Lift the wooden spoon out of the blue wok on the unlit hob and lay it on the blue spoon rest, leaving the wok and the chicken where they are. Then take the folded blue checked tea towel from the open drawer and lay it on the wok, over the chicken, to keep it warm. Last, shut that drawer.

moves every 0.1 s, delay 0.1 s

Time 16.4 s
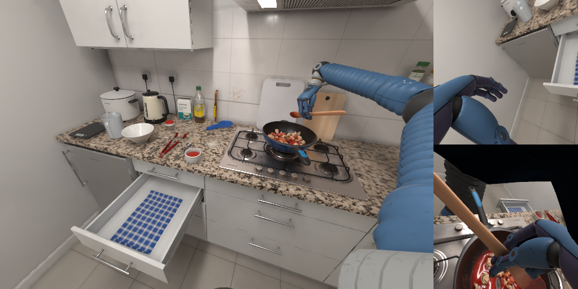C533 R616577447513596475405505470000t515527645i523540642m506539641r491536558e643532351 L351587291500600500559500419116t515527639i523389642m506389642r490388637e322550156

R470491515503519503500e496496504
R468492515503519504500e497497503
R468492515503519504500t502507500i498494497m500498499e499505502
R468494516503519504500
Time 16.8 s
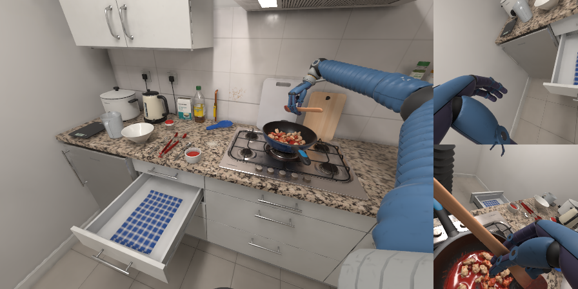C533 R603574454502597476400501497000t515527645i523540642m506539641r491536558e642532352 L351587291500600500559500419116t515527639i523389642m506389642r490388637e322550155

R468494516504519504500
R467494516504519503500
R466495516503519503500
R464499517503518503500
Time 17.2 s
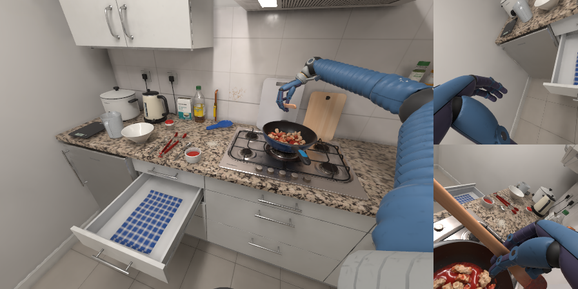C533 R588572462492598480403497525000t515527645i523540641m506539641r491536558e642532352 L351586290500600500559500419116t515527639i523389642m506389642r490388637e322550155

R461504519504518503500e496498503
R457509520505517502500t501507500i497493497e493496506
R454511522505517501500e489495508
R452514522505517501500
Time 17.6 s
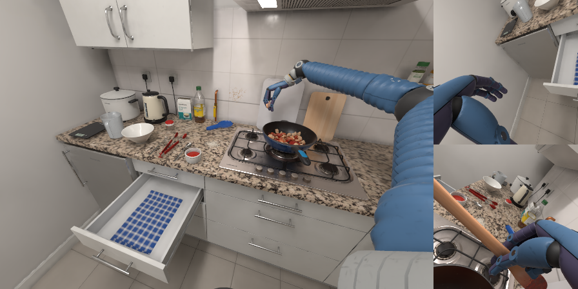C533 R573576471486598487411493545000t515527645i523540642m506539641r491536558e640532353 L351587291500600500559500419116t515527639i523389642m506389642r490388637e322550156

R451515523505517501500
R451516523505517501500
R451516523505517501500
R451515523505517501500
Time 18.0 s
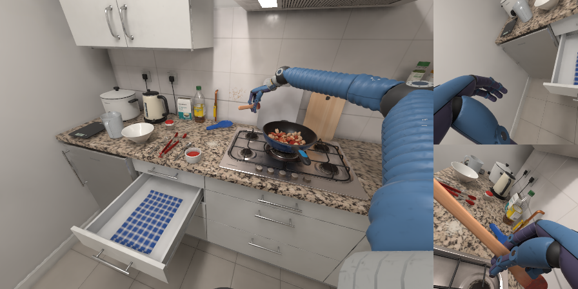C533 R550583483482598497428488568000t515527645i522540642m506539641r491536558e631530360 L351587291500600500559500419116t515527639i523389642m506389642r490388637e322550155

R451516522504516501500
R454517522504515500500e467499521
R457518523505514500500e466502521
R461522524504512500500
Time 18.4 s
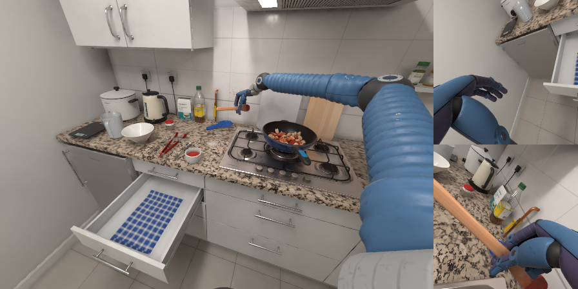C533 R533590492481598505443485580000t515527645i522540642m506539641r491536558e622528366 L351587290500600500559500419116t515527639i523389642m506389642r490388637e322550155

R465523525503510500500e460506521
R470526525503508500500e460514522
R473528525503506499500
R474528525502505499500
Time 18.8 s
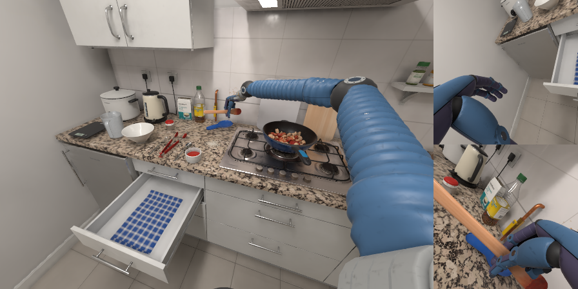C533 R519600504482598510454482587000t515527645i522540642m506539641r491536558e607531375 L351587290500600500559500419116t515527639i523389642m506389642r490388637e323550155

R474527524502505500500 L501498499
R478525522502504500500
R481521518502504499500
R487515513
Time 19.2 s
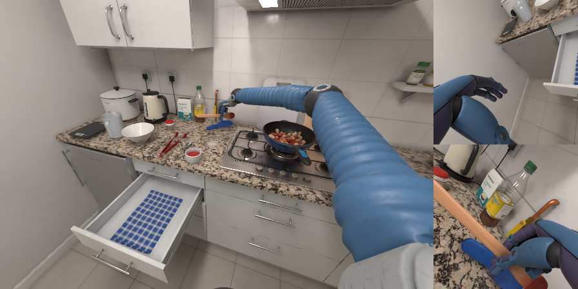C533 R507613515483598513461481590000t515527645i522540642m506539641r491536558e587539383 L351587290500600500559500419116t515527639i523389642m506389642r490388637e323550155

R492508508502502499500
R498504503e486503504
R500500500
hold
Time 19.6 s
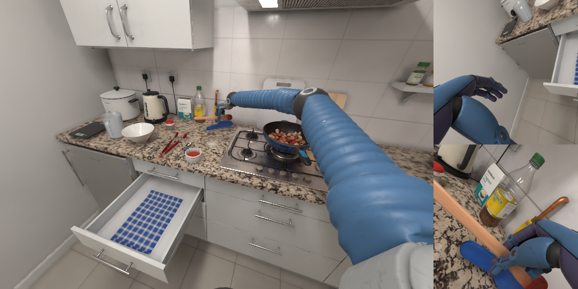C533 R505616517484598515462480590000t515527645i522540642m506539641r491536558e582541384 L351587290500600500559500419116t515527639i523389642m506389642r490388637e323550155

R501500499
Ri498492496m500499500
R500500501
R499504502
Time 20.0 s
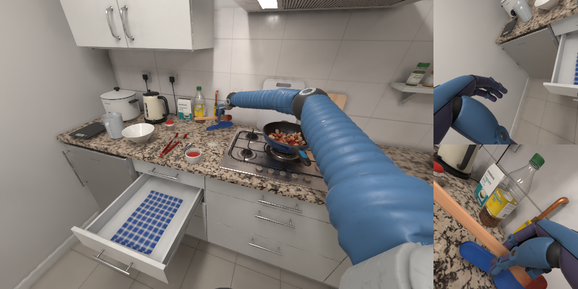C533 R505616518484598515462480590000t515527645i523539642m506539642r491536558e581542384 L351587290500600500559500419116t515527639i523389642m506389642r490388637e323550155

R498509504
R497513506
R497516508500501500500
R497516508
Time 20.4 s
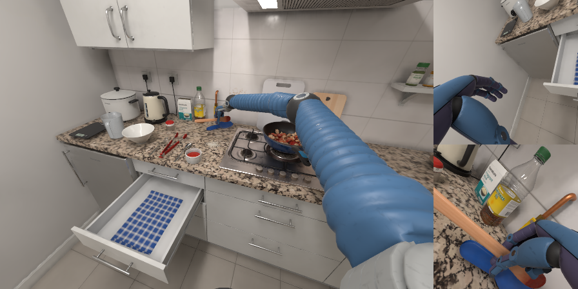C533 R504621520484598515462480590000t515527645i523539641m506539642r491536558e578545385 L351587290500600500559500419116t515527639i523389642m506389642r490388637e323550155

R497513506
R499510504
R500505501
R501503499
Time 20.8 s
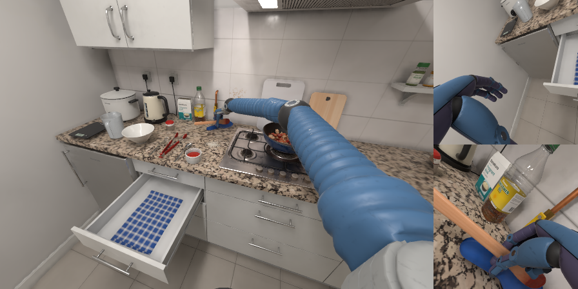C533 R502627523484598515463480591000t515527645i523539642m506539642r491536558e572552386 L351587290500600500559500419116t515527639i523389642m506389642r490388637e323550155

hold
R501499499i497493496m500497498
hold
hold
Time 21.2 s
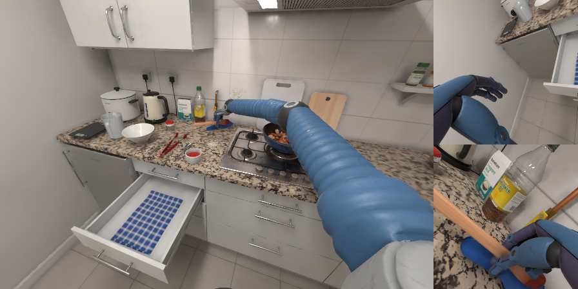C533 R502628523484598515463480591000t515527645i523539641m506539641r491536558e572553386 L351587290500600500559500419116t515527639i523389642m506389642r490388637e323550155

hold
hold
hold
R503498498
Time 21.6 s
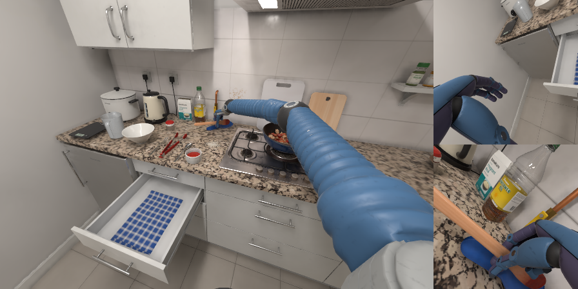C533 R502628523484598515463480591000t515527645i523539641m506539641r491536558e572553386 L351587290500600500559500419116t515527639i523389642m506389642r490388637e323550155

hold
R502498499
hold
hold
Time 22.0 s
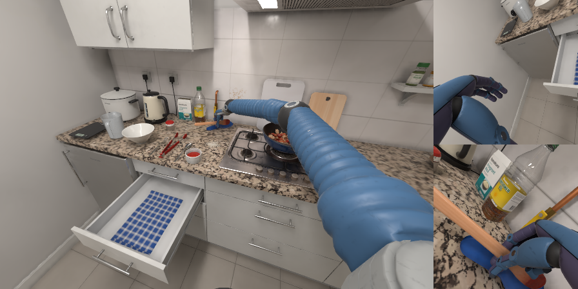C533 R503628523484598515463480591000t515527645i523539641m506539641r491536558e572553386 L351587290500600500559500419116t515527639i523389642m506389642r490388637e323550155

Rt501504500i499497498m500499499
Rt500501500i500499500m500499500
Rt500499500i500501500m500501500
Rt500499500
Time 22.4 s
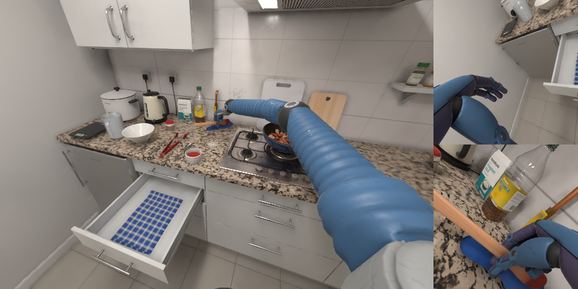C533 R503628523484598515463480591000t515526645i524540642m506539642r491536558e572553386 L351587290500600500559500419116t515527639i523389642m506389642r490388637e323550155

Rt500499500i499501499m500502499
Rt500499500m500502500
Rt500495500i500505500m500505500r500500501
Rt500489500i502513500m500512501r500498506
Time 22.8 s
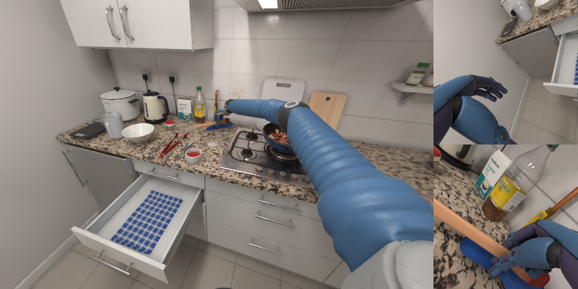C533 R503628523484598515463480591004t514524645i523543641m506542641r491536558e572553386 L351587290500600500559500419116t515527639i523389642m506389642r490388637e323550155

Rt500487499i501522500m500519501r500498506
Rt500488499i500520501m500520501r500498507
Rt500489499i499515501m500516500r500498506
Rt501490499i499510501m500513500r500498505
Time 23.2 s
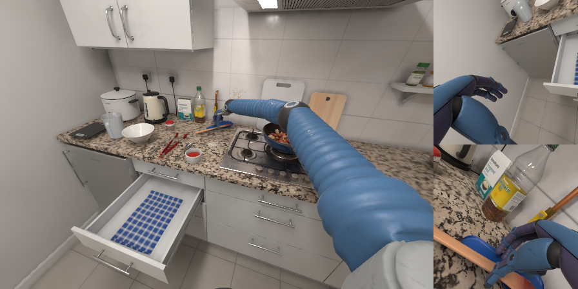C533 R503628523484598515463480591040t514510644i524565642m506563642r491533566e572553386 L351587290500600500559500419116t515527639i523389642m506389642r490388637e323550155

Rt501490498i500510500m500511500r500499503
Rt500490498i500510500m500511500r500500502
Rt500489498i500511500m500510500
Rt500489501i500511500m500510500
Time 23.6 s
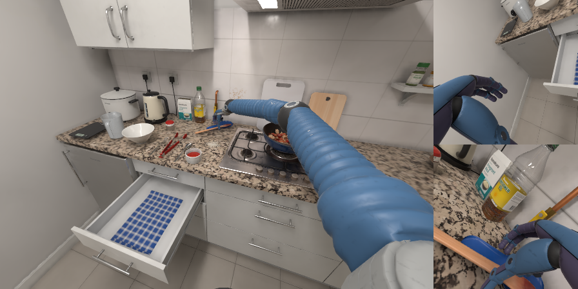C533 R503628523484598515463480591067t515497642i524578642m506579642r491532570e572553386 L351587290500600500559500419116t515527639i523389642m506389642r490388637e323550155

Rt500493500i500509500m500509500
Rt500496499
hold
Rt500500502
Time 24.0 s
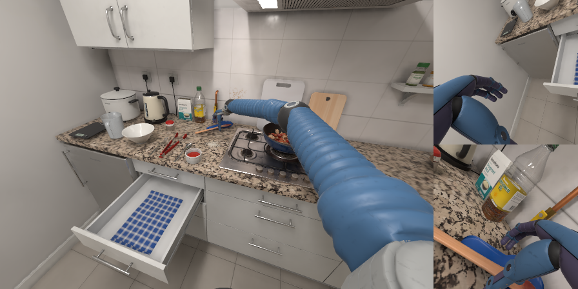C533 R503628523484598515463480591086t515488642i524589642m506589642r491532570e572553386 L351587290500600500559500419116t515527639i523389642m506389642r490388637e323550155

Rt500501501
Rt500502498
R501498499t500503498
R500498500t500504499
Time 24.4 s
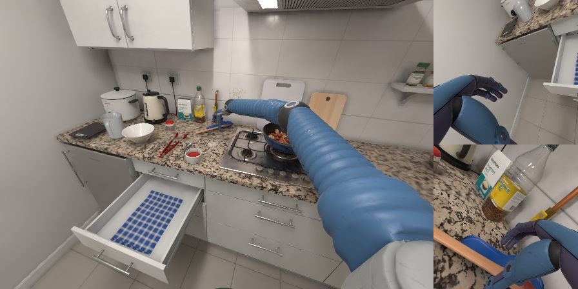C533 R503628523484598515463480591086t515489642i524589642m506589642r491532570e572553386 L351587290500600500559500419116t515527639i523389642m506389642r490388637e323550155

Rt500504500
R500498500t500503500
R501498501
R500498501
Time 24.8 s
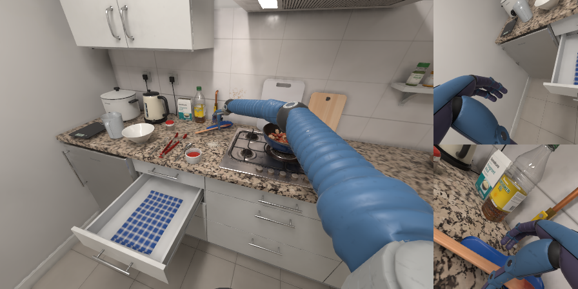C533 R502628524484598515463480591080t515494641i524589642m506589642r491532570e571554386 L351587290500600500559500419116t515527639i523389642m506389642r490388637e323550155

R500498501
R500497501
R501494500
R501489500
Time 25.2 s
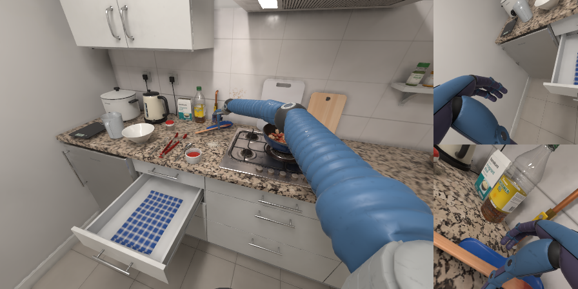C533 R502627525484598515463480591080t515494642i524589642m506589642r491532570e570554386 L351587290500600500559500419116t515527639i523389642m506389642r490388637e323550155

R500482501
R500476501e493493501
R499472499e494486501
R497472496500501500500e497484500
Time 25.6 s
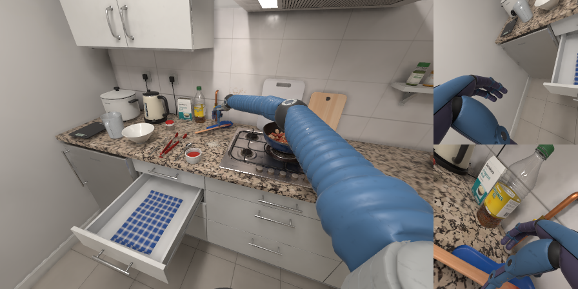C533 R502619525484598515463480591080t515494642i524589642m506589642r491532570e569549386 L351587290500600500559500419116t515527639i523389642m506389642r490388637e323550155

R491471489500502500500
R486474480499503500500
R480477470498505499500
R475479461498506499500e512472495
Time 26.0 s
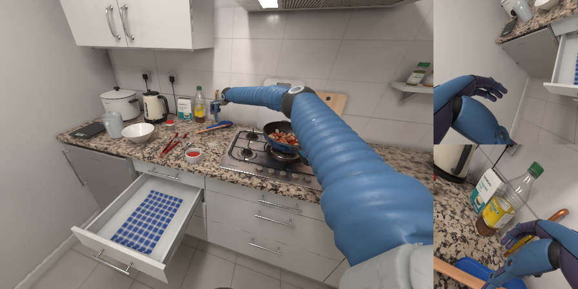C533 R497610520485598515466481592080t515494642i524589642m506589642r491532570e572540385 L351587290500600500559500419116t515527639i523389642m506389642r490388637e323550155

R471479456498507499500e515483495
R471480455497508499500e510487496
R469480456497507499500
R469482455497507499500
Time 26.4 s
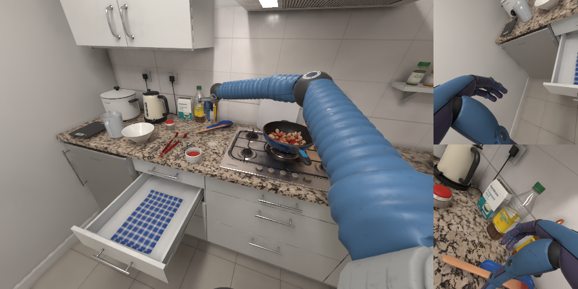C533 R485601502488598514476484596080t515494642i524589642m506589642r491532570e579529383 L351587290500600500559500419116t515527639i523389642m506389642r490388637e323550155

R469487454497507499500
R469492454497507499500e487482498
R469499453497507499500e487491500
R468502453497508499500e487503503
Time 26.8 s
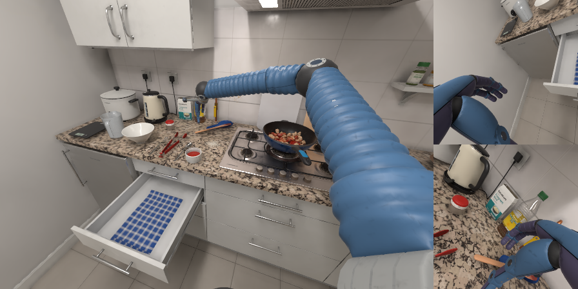C533 R470597480491599512487487598080t515494642i524589642m506589642r491532570e577519381 L351587290500600500559500419116t515527639i523389642m506389642r490388637e323550155

R469506454497508499500e483504504
R469507454497507499500e477498503
R469507453497507498500e473495502
R469507453497508498500e470496502
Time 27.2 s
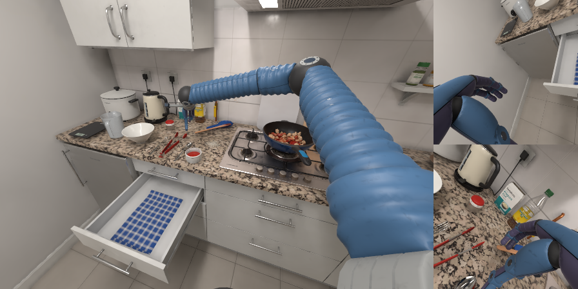C533 R458600463493599509497491600080t515494642i524589642m506589642r491532570e573519382 L351587290500600500559500419116t515527639i523389642m506389642r490388637e323550155

R468505453498508499500e469494501
R469506453498507499500e467496501
R469507453497507499500e465496500
R469507454497508499500
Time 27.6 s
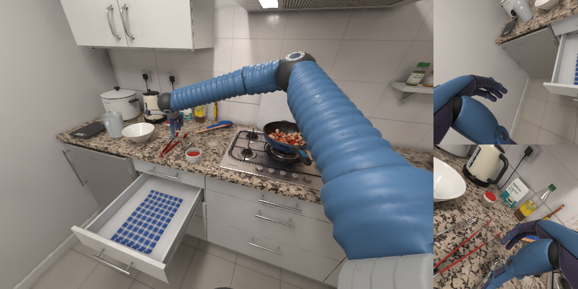C533 R443604441496600506510494599080t515494642i524589642m506589642r491532570e558515382 L352587290500600500559500419116t515527639i523389642m506389642r490388637e323550156

R468506454497508498500
R468506454497507498500e458501498
R469506453498507499500e458501497
R470506453498508499500e457500495
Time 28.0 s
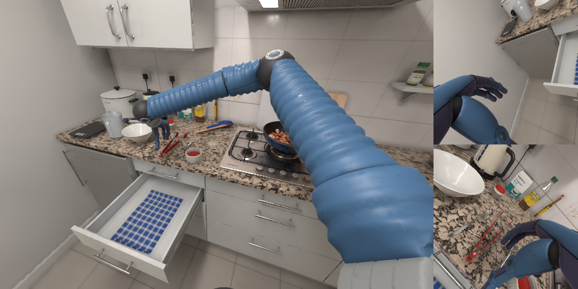C533 R430606423498600504519497598080t515494642i524589642m506589642r491532570e547515381 L352587290500600500559500419116t515527639i523389642m506389642r490388637e323550156

R471509456498507499500e457504495
R473514461498506499500e458509495
R479522469498505499500
R486531479498504499500
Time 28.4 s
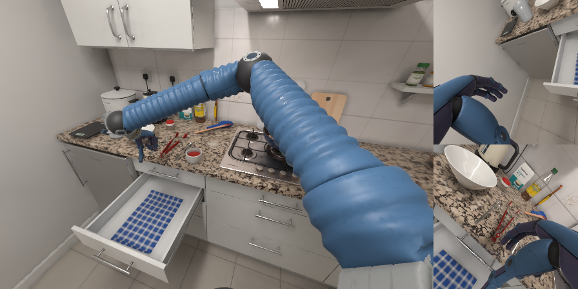C533 R417614404500600501530499595080t515494642i524589642m506589642r491532570e528517379 L352587291500600500559500419116t515527639i523389642m506389642r490388637e323550156

R494541489e477526501
R499549497e483531503
R502553502e485533503
R503555503e487536503
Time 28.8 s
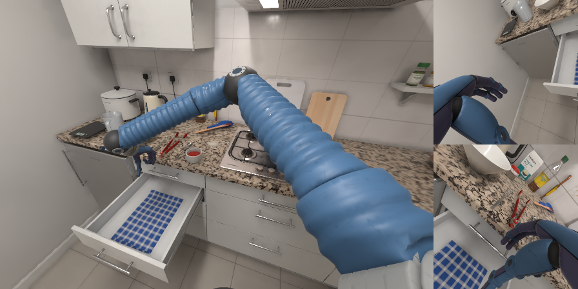C533 R416631402501600500532500595080t515494642i524589642m506589642r491532570e522525380 L352587291500600500559500419116t515527639i523389642m506389642r490388637e323550156

R502555502
R502555503e494552504
R503555503
R504555505
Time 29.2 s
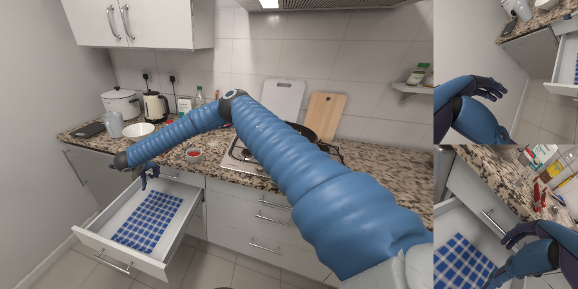C533 R416655403501600500532500595080t515494642i524589642m506589642r491532570e519542382 L352587291500600500559500419116t515527639i523389642m506389642r490388637e324550156

R503550507e499553499
R504548508e498550497
R506544510
R505535511
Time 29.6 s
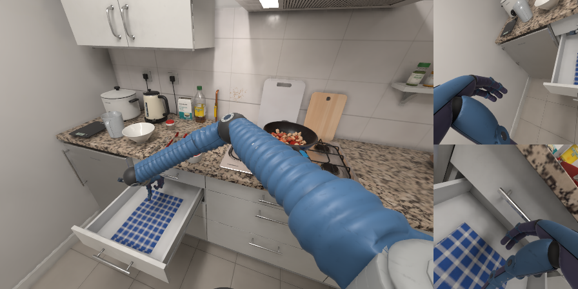C533 R417680407501600500532500595080t515494642i524589642m506589642r491532570e518566381 L352587291500600500559500419116t515527639i523389642m506389642r490388637e323550156

R505528508
R503518505
R502509503e499516498
hold
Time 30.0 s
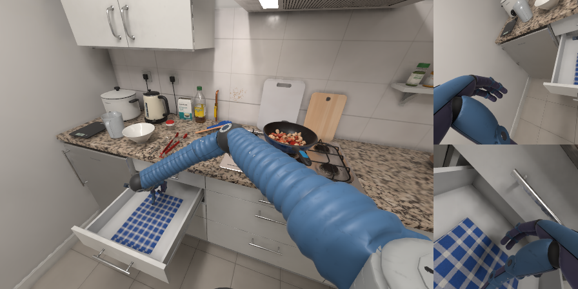C533 R418689410501600500532500595080t515494642i524589642m506589642r491532570e518572380 L352587291500600500559500419116t515527639i523389642m506389642r490388637e324550156

hold
hold
R501498500
hold
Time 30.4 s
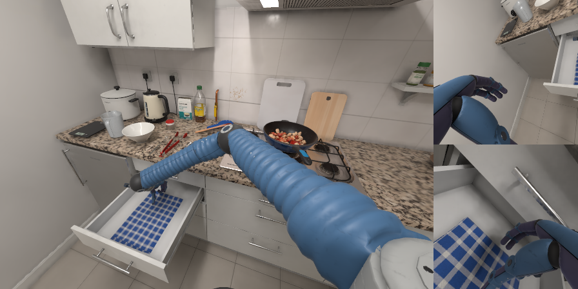C533 R418689410500600500532500595080t515494642i524589642m506589642r491532570e519573380 L352586291500600500559500419116t515527639i523389642m506389642r490388637e323550156

hold
R500499501
hold
hold
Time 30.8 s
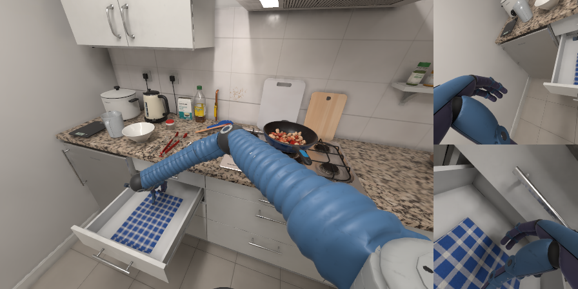C533 R418689410500600500532500595080t515494642i524589642m506589642r491532570e518574380 L352586291500600500559500419116t515527639i523389642m506389642r490388637e323550156

hold
R503501502
R504504505
R506509509
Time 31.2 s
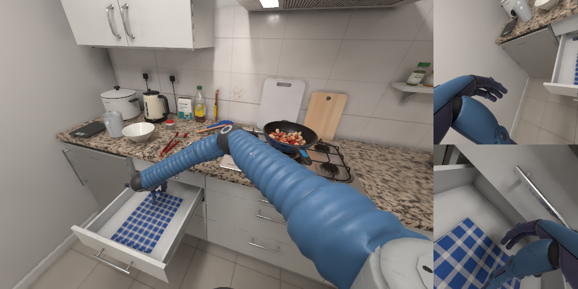C533 R419690412500600500532500595080t515494642i524589642m506589642r491532570e519574380 L352586291500600500559500419116t515527639i523389642m506389642r490388637e323550156

R507513512500501501500
R508516513
R507516513e495513496
R505515509e493511495
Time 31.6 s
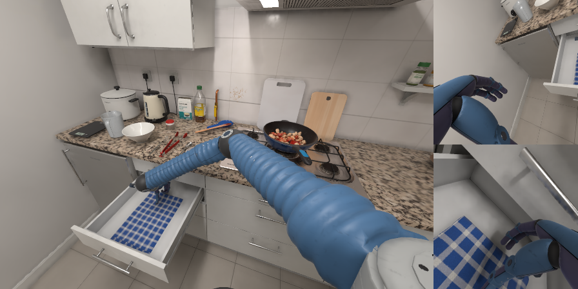C533 R421696416500600500532500595080t515494642i524589642m506589642r491532570e519578380 L352586291500600500559500419116t515527639i523389642m506389642r490388637e323550156

R503513505
R502511502
R501508500e498517495
R501505499e501518496
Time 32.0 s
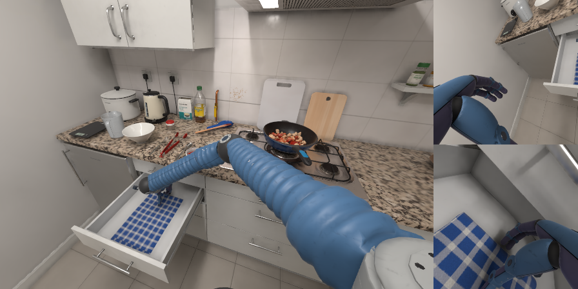C533 R422702418500600500532500595080t515494642i524589642m506589642r491532570e518582378 L352587291500600500559500419116t515527639i523389642m506389642r490388637e323550156

R502503499e501515497
Re498510497
hold
hold
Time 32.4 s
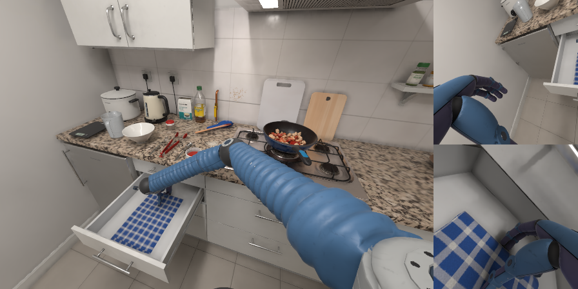C533 R421704419499600499532501595081t515494641i524589642m506589642r491532570e520587378 L352587291500600500559500419116t515527639i523389642m506389642r490388637e323550156

hold
hold
hold
Rt500501500i500499500m500499500
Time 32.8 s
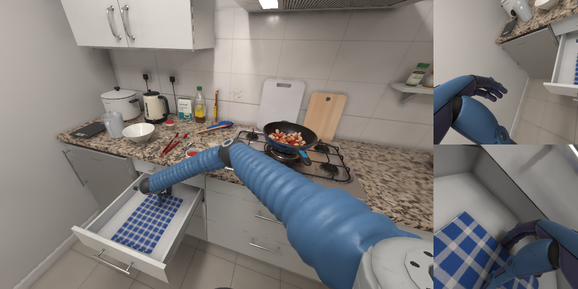C533 R422704419499600499532501595081t515494641i524589642m506589642r491532570e520587378 L352587291500600500559500419116t515527639i523389642m506389642r490388637e323550156

R502502499t500504501i500496500m500496500
Rt500505501i500495500m500495500
Ri500495500m500495500
R502502499501500499500t500505501i500495500m500495500
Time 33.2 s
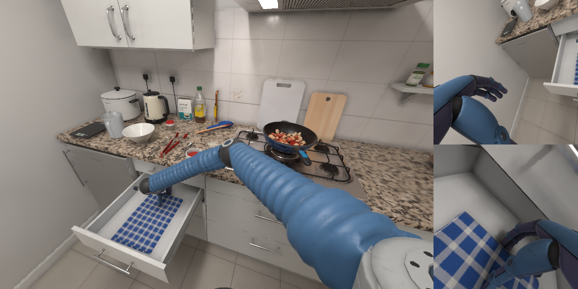C533 R421704419499600499532501595076t515495642i524585642m506585642r491532570e520587378 L352587291500600500559500419116t515527639i523389642m506389642r490388637e323550156

Rt500505501i500495500m500495500
Ri500495500m500495500
Ri500495500m500495500
Rt500505501i500495500m500495500
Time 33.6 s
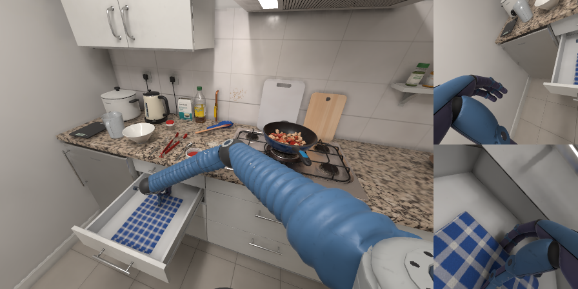C533 R421704419500600499532501595069t515495642i524579642m506579642r491532570e520587378 L352587291500600500559500419116t515527639i523389642m506389642r490388637e323550157

Ri500495500m500495500
Ri500495500m500495500
Rt501500500i500495500m500495500
Ri500495500m500495500
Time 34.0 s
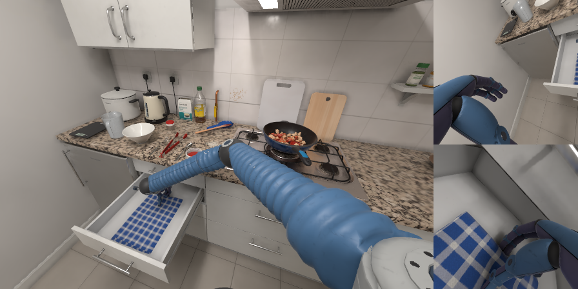C533 R421704419500600499532501595062t515495642i524572642m506572642r491532570e520587378 L352587291500600500559500419116t515527639i523389642m506389642r490388637e323550157

Ri500495500m500495500
Ri500495500m500495500
Rt500501500i500495500m500495500
Ri500495500m500495500
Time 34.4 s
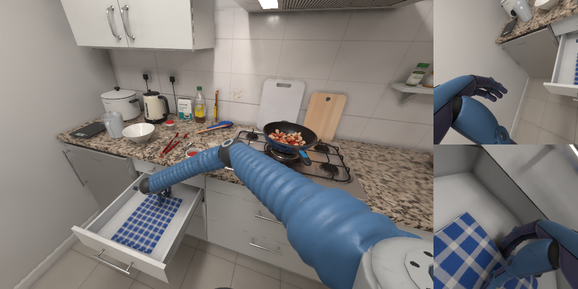C533 R421704419500600499532501595058t515494641i524567642m506567642r491532570e520587378 L352587291500600500559500419116t515527639i523389642m506389642r490388637e323550157

Ri500495500m500495500
Ri500495500m500495500
Ri500495500m500495500
Ri500494500m500494500
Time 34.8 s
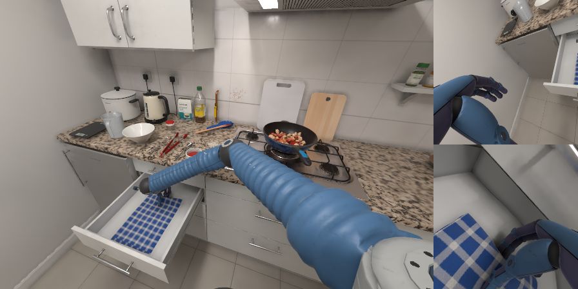C533 R421704419500600499532501595052t515494641i524561642m506561642r491532570e520587378 L352587291500600500559500419116t515527639i523389642m506389642r490388637e323550156

Ri500494500m500494500
Ri500494500m500494500
Ri500494500m500494500
Ri500494500m500494500
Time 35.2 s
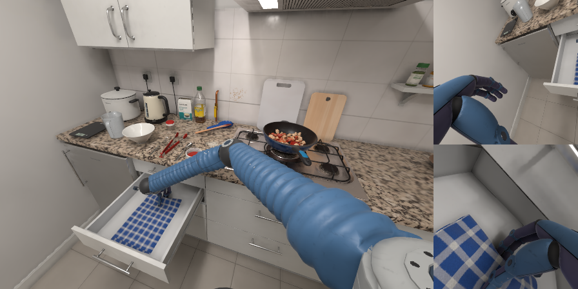C533 R421704419500600499532501595045t515494641i524554643m506553643r491532570e520587378 L352587291500600500559500419116t515527639i523389642m506389642r490388637e323550157

Ri500494499m500494499
Ri500494499m500494499
Ri500495500m500495500
Ri500495500m500495500
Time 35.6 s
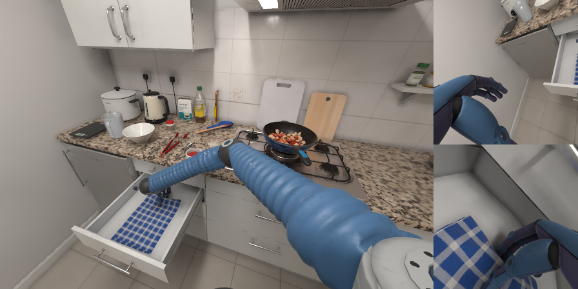C533 R421704419500600499532501595037t515494641i524546642m506545642r491532570e520587378 L352587291500600500559500419116t515527639i523389642m506389642r490388637e323550156

Rm500498500
Rt500518504i497493496m499493495r500500498
Rt501535505i495487493m499486491r500500496
Rt502546504i494485491m498483489
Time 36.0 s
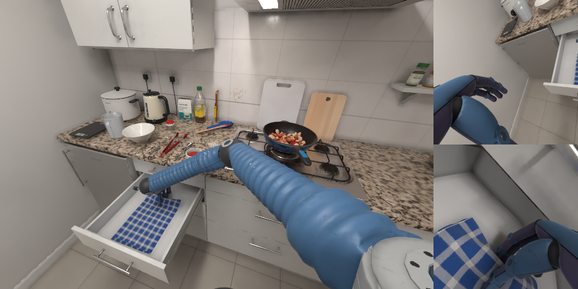C533 R421703419499600499532501595021t514501643i522537639m505537638r491532568e520587378 L352587291500600500559500419116t515527639i523389642m506389642r490388637e323550157

Rt502543502i495488494m500487493r500501496
Rt503540500i496490495r500501496
Rt503540499i495491495m499490494
Rt503540499r500501497
